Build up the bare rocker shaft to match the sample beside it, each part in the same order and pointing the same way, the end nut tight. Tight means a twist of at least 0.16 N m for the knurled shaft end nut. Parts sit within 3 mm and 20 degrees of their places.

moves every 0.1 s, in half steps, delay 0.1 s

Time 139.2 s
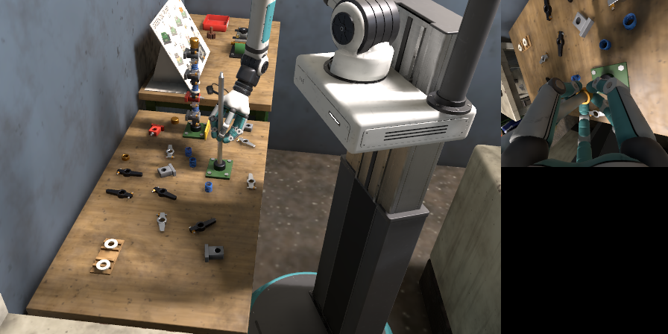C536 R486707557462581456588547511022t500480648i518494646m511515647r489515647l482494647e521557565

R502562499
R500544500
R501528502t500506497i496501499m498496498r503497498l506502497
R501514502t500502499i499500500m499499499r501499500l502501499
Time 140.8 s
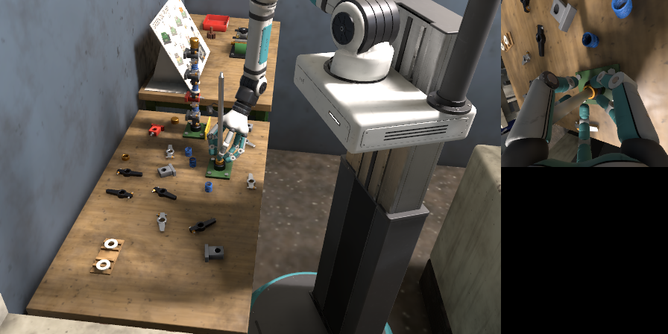C536 R486723558462581456588547511042t500471647i528490646m517524647r483523647l472491647e519572569

hold
Rr500500499
hold
R504494500
R507486505
R513476512
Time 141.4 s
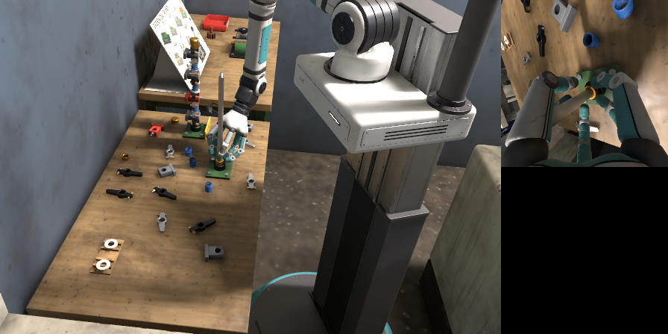C536 R486722557462581456588547511042t500471646i528491646m517524647r483523646l472491647e519571569

R517464516
R523448520t500496500i503499500m502503499r498503500l497499500
R531432527t500493500i507497500m504506499r496506500l493498500
R540418527m504506500
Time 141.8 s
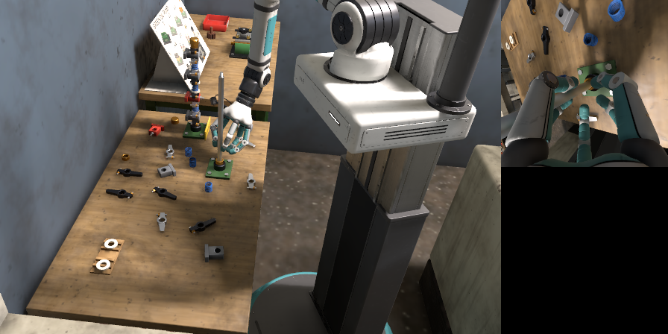C536 R489715561462581456587547511043t500470646i528491646m517524647r483524646l472491647e524564569

R547406521
R550398506502496499500
R551396490508490498500
R545398466515480495500
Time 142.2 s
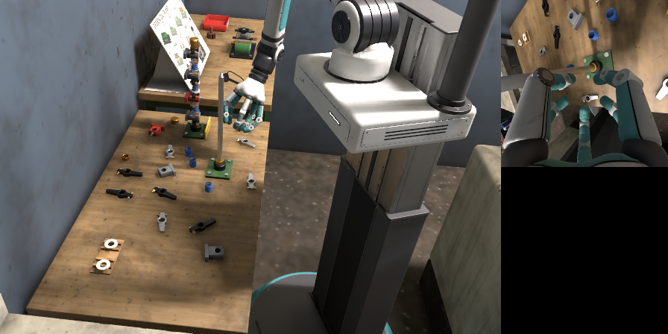C536 R499695566462582457587547513056t500464646i535489646m521529647r479529646l465489647e534546566

R537404441521468492500
R526420419526460489500
R518438403528458488500
R506460396525458487500
